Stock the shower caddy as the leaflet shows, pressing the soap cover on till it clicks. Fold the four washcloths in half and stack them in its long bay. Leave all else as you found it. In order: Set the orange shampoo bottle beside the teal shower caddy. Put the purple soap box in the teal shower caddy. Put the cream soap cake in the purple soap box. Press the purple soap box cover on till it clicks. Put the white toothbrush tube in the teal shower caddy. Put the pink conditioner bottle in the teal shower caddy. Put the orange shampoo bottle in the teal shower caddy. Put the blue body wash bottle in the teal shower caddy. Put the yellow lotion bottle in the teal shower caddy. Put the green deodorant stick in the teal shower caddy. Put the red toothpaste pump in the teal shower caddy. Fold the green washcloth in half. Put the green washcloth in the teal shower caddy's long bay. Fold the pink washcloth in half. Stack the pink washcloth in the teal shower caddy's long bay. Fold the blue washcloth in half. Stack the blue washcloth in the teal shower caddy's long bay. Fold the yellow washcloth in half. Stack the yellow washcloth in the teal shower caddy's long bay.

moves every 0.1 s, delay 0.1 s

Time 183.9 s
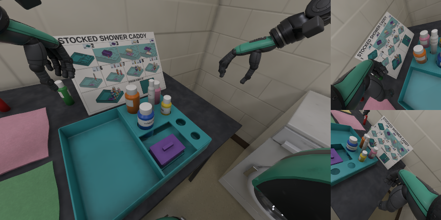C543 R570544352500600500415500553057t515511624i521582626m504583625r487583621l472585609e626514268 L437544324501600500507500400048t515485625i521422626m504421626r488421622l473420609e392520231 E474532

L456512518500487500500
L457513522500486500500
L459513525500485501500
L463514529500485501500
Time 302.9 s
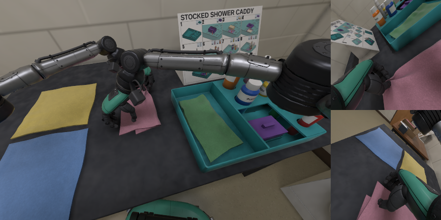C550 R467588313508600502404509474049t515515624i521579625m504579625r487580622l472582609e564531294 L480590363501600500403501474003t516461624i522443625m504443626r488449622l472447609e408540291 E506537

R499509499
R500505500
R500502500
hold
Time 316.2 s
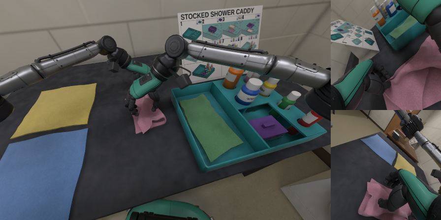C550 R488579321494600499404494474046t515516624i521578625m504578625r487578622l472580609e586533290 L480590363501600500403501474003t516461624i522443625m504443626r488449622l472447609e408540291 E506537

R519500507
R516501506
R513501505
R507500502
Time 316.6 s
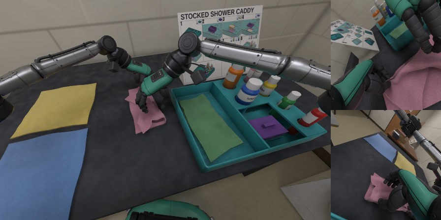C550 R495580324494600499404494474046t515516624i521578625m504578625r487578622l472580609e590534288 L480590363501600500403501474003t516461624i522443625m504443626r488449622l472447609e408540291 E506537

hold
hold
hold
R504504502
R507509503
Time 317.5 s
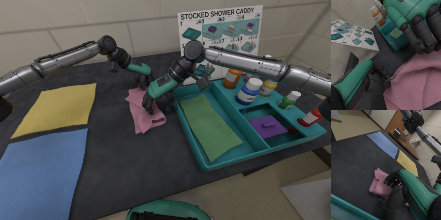C550 R499586325494600499404494474046t515516624i521578625m504578625r487578622l472580609e592538287 L480590363501600500403501474003t516461624i522443625m504443626r488449622l472447609e408540291 E506537

R501512501
R501511501
R500508500
R500507499
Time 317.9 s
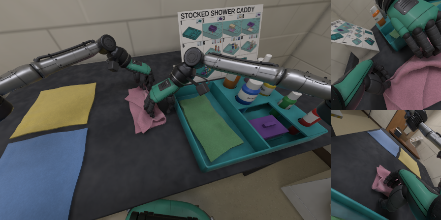C550 R499591325494600499404494474046t515516624i521577625m504578625r487578622l472580609e592539287 L480589363501600500403501474003t516461624i522443625m504443626r488449622l472447609e408539291 E506537

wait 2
R500501500
hold
Rt500502500i500497500m500497500r500497500l500496500
R499500499t500504500i500495500m500495500r500495500l500494500
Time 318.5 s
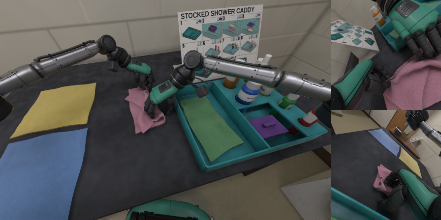C550 R499592325494600499404494474046t515516624i521577625m504578625r487578622l472580609e591539287 L480589363501600500403501474003t516461624i522443625m504443626r488449622l472447609e408539291 E506537

R498500499
Rt500504500i500495500m500495500r500495500l500494500
R498501500t500503500i500495500m500495500r500495500l500494500
R498501500t500503500i500495500m500495500r500495500l501494500
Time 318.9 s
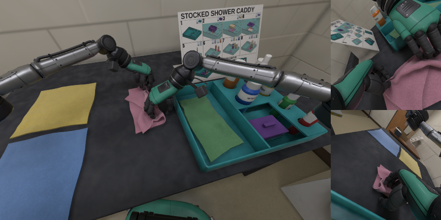C550 R498591325494600499404494474038t515521624i521573625m504573625r487573622l472573609e591539287 L480589363501600500403501474003t516461624i522443625m504443626r488449622l472447609e408539291 E506537

R498501500t500503501i500495500m500495500r500495500l501495500
R499500500t500503501i500494500m500495500r500495500l500495500
R499501500t500504500i500494500m500495500r500495500l500495500
Rt500506500i500494500m500494500r500495500l500495500
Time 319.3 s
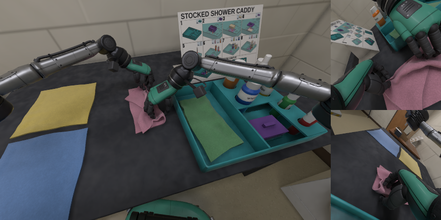C550 R497591325494600499404494474029t515524625i521568626m504568626r487567622l472566609e590539287 L480589363501600500403501474003t516461624i522443625m504443626r488449622l472447609e408539291 E506537

Rt500506500i500493500m500494500r500495500l500495500
Rt500505500i500493500m500494500r500495500l500495500
Rt500505500i500492499m500493499r500495500l500495500
Rt500506500i500491499m500493499r500495500l500495500
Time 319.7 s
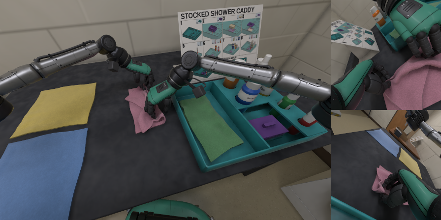C550 R497591325494600499404494474018t515530625i521563627m504564626r487561622l472560609e590540287 L480589363501600500403501474003t516461624i522443625m504443626r488449622l472447609e408539291 E506537

Ri500491499m500493499r500494500l500495500
Rt500506499i500492499m500494499r500494500l500495500
Rt500506499i500492499m500493499r500494500l500495500
Rt500507499i499497498m500493499r500494500l501495500
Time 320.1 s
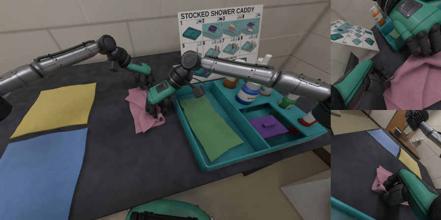C550 R497591325494600499404494474008t515534625i522557627m504558626r487555622l472554609e590540287 L480589363501600500403501474003t516461624i522443625m504443626r488449622l472447609e408539291 E506537

Ri499497498r500494499l501496500
Rt500502499m500494499r500494499
Rm500494499
Rt501506499m500498499r501499500l500501500
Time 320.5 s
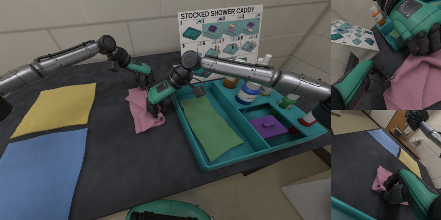C550 R497591325494600499404494474006t514535625i521557626m504554626r487549622l473549609e590539287 L480589363501600500403501474003t516461624i522443625m504443626r488449622l472447609e408539291 E506537

Rt502518495i499491497m500496498
Rt504529488i499485494m501494496
Rt505534484i499481492m501491495
Rr500499499
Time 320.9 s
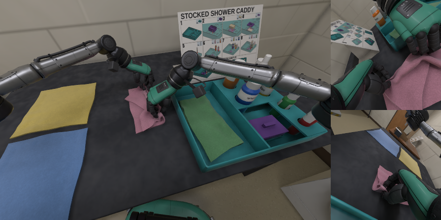C550 R497591325494600499404494474002t514538625i521557626m504553626r488549622l473551609e590539287 L480589363501600500403501474003t516461624i522443625m504443626r488449622l472447609e408539291 E506537

Rl500499500
hold
Ri496484493
hold
R500501499
R499501499
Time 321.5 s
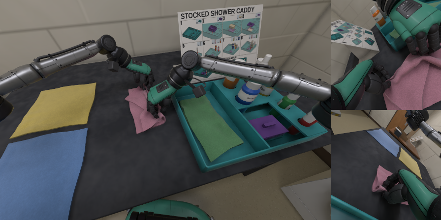C550 R497591325494600499404494474001t514539624i522555626m504553626r488550622l472550609e590539287 L480589363501600500403501474003t516461624i522443625m504443626r488449622l472447609e408539291 E506537

R497501499500500499500
R496500498500500498500
R496500498
Rr500499500
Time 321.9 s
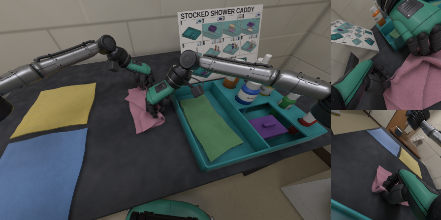C550 R496591325496600499404496474001t514539624i522555625m504553626r488549621l473550609e589539288 L480589363501600500403501474003t516461624i522443625m504443626r488449622l472447609e408539291 E506537

R498500499i498483493
R498500499
hold
hold
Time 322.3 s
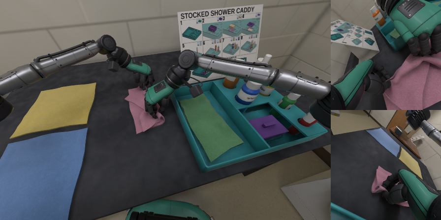C550 R495591325496600499404496474000t515538624i524555626m504553626r488549622l473550609e589539288 L480589363501600500403501474003t516461624i522443625m504443626r488449622l472447609e408539291 E506537

hold
R496493498t504530486i496485493 L497493499
R493485496500500499500t503527488i496487494m500492496 L495486498
R490476495t503525490i496488495 L494478497
R489472495501500499500t503523491m500493497e494482503 L494474496
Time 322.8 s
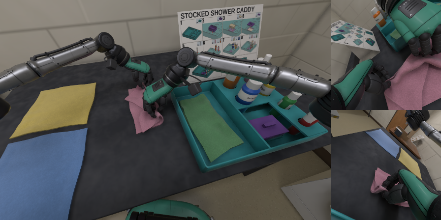C550 R494587323497600499403496474001t514539624i523555625m504554626r488549622l473550609e588536289 L479586362501600500403501474003t516461624i522443625m504443626r488449622l472447609e407538290 E506537

R490469492501500499500t503522492i498489496 L495471494
R491469489500500499500t503521492 L496471491
R494469486500500499500t503520492r500499500 L498471489
R498470486 L500471488e494487495
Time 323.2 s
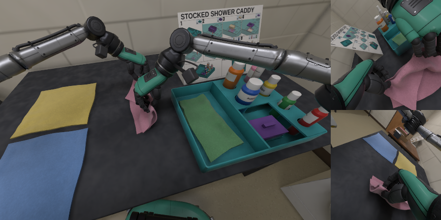C550 R489574320498600500403498474001t514539625i521556626m504554626r488549622l473550609e586529289 L477574359501600501403501474003t516461624i522443625m504443626r488449622l472447609e404534288 E506537

R502471484500500499500 L503473486
R504474483 L506476484
R505479483t503520493i499489496 L507481484
R505482484e509488495 L506483486
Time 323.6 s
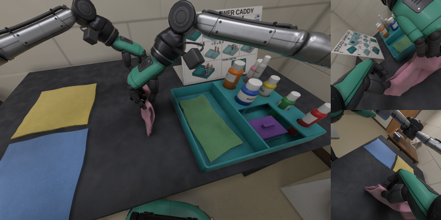C550 R490563313499600500403499474001t514538625i521556626m504554626r487548622l473550609e589524288 L479563353501600501403501474003t516461624i522443625m504443626r488449622l472447609e402530286 E506537

R504486486 L506486488
R504490489 L505489490
R502494493r500499500 L502493494
hold
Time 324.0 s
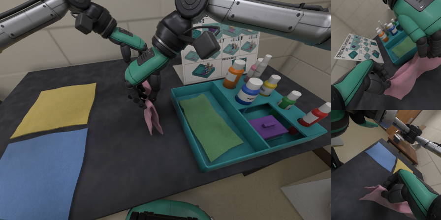C550 R492558308499600500403499474002t514539625i521556626m504554626r487549622l473550609e592521286 L481558348501600501403501474003t516461624i522443625m504443626r488449622l472447609e401528285 E506537

L500500500
hold
Rr500499499
hold
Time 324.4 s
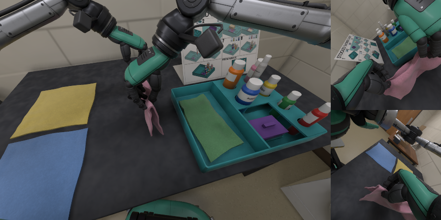C550 R492557308499600500403499474002t514539625i521556626m504554626r487548622l473550609e592521286 L481558348501600500403501474003t516461624i522443625m504443626r488449622l472447609e401528285 E506537

hold
hold
hold
hold
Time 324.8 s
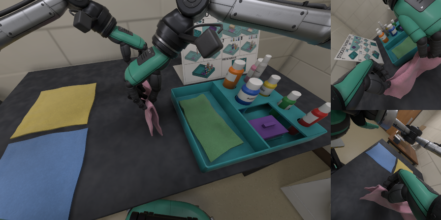C550 R492557308499600500403499474002t514539625i521556626m504554626r487548622l473550609e592521286 L481558348501600500403501474003t516461624i522443625m504443626r488449622l472447609e401528285 E506537

hold
hold
hold
hold
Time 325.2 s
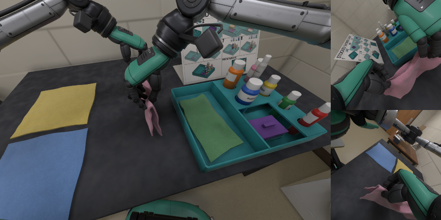C550 R492557308499600500403499474002t514539625i521556626m504554626r487548622l473550609e592521286 L481558348501600500403501474003t516461624i522443625m504443626r488449622l472447609e401528285 E506537

hold
hold
hold
hold
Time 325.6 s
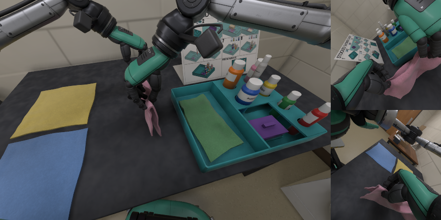C550 R492557308499600500403499474002t514539625i521556626m504554626r487548622l473550609e592521286 L481558348501600500403501474003t516461624i522443625m504443626r488449622l472447609e401528285 E506537

hold
hold
R506498491 L506498491
R512497482 L512497483
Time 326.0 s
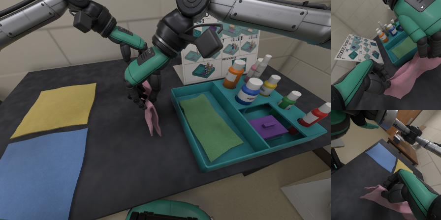C550 R492557307499600500403499474002t514539625i521556626m504554626r487548622l473550609e593521286 L481558348501600500403501474003t516461624i522443625m504443626r488449622l472447609e401528285 E506537

R517496477 L517495478
R520497477 L520496478e499495499
R523498479 L523498480e503494502
R526499482 L525499482e506496505
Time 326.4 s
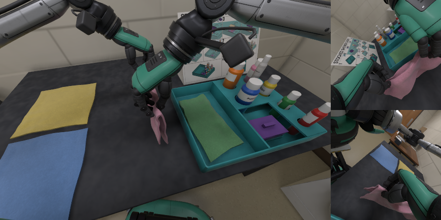C550 R500556298499600500403499474002t514539625i521556626m504554626r487548622l473550609e602521280 L489556339501600501403501474003t516461624i522443625m504443626r488449622l472447609e401527285 E506537

R528500485 L528500485e511496509
R529502487500500499500 L529502487
R529501491 L530500491500500500500
R530502494e520501478 L531501494
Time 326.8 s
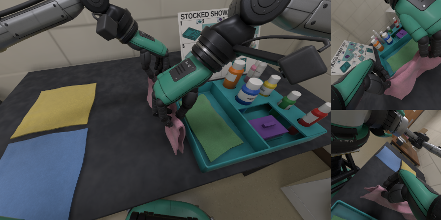C550 R512556292499600501403499474002t514539625i521556626m504554626r487548622l473550609e613523271 L500557333501600500403501474003t516461624i522443625m504443626r488449622l472447609e406525289 E506537

R531503499 L531503499
R530504504 L530505504500500501500
R529507507 L529508507
R530509508 L529510508e524499512
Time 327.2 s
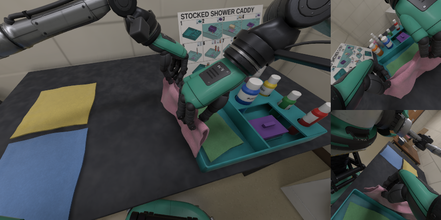C550 R525558292499600501403499474002t514539625i521556626m504554626r487548622l473550609e621525262 L514558334500600500403499474003t516461624i522443625m504443626r488449622l472447609e416525296 E506537

R529511507 L528511508e524500511
R528511507 L528511507e524500510
R527513507 L527513507
R527512507 L526513508
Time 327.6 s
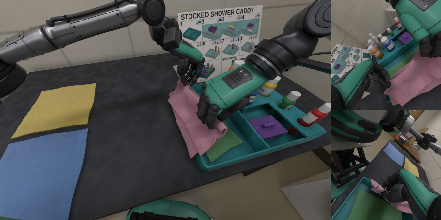C550 R537563296499600500403499474002t514539625i521556626m504554626r487548622l473550609e625528254 L526563337499600500403499474003t516461624i522443625m504443626r488449622l472447609e427525301 E506537

R525513506 L524513507
R523512505500500499500 L522512505
R520511505 L520510505
R517510504 L517509504
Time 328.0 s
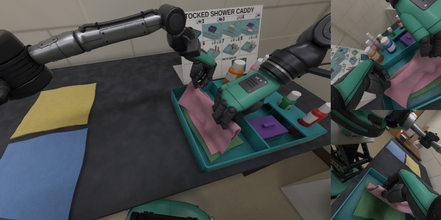C550 R547568298500600500403500474002t514539625i521556626m504554626r487548622l473550609e628531249 L536569340499600500403499474003t516461624i522443625m504443626r488449622l472447609e436528303 E506537

R514508503 L514508503
R511506503 L511506502
R506503502 L507503501
hold
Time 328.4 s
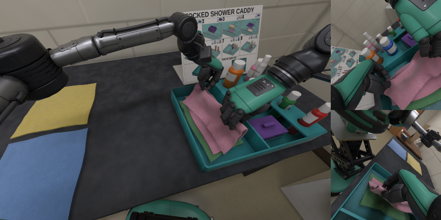C550 R553572300500600500403500474002t514539625i521556626m504554626r487548622l473550609e629532247 L542572341500600500403500474003t516461624i522443625m504443626r488449622l472447609e441529304 E506537

R500499499
hold
hold
R496496499 L495495499
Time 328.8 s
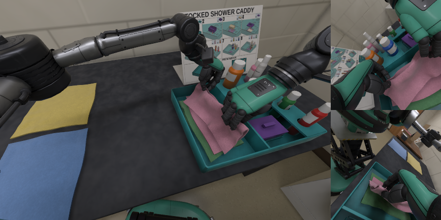C550 R553572300500600500403500474002t514539625i521556626m504554626r487548622l473550609e629532246 L542572341500600500403500474003t516461624i522443625m504443626r488449622l472447609e441529304 E506537

R491493498 L490491498
R487492496 L486489497
R485492496 L484490496e485494497
R485493496 L483492495e483494496
